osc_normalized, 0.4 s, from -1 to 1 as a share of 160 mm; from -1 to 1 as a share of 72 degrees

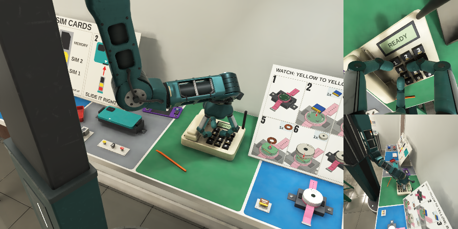R 392 -76 40, 0 0 -100, -64 -77 0, 34, tips 0 -27 137, 20 12 137, -23 13 137. Base. Camera -268 -554 734, 55 57 -61, 72 -69 0

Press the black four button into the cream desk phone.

[-0.047, -0.024, 0.216, 0.000, 0.000, 0.000, 0.54, 0.000, 0.000, -0.005, 0.030, 0.020, 0.001, -0.001, -0.002, -0.005, 0.000, 0.000, 0.000]
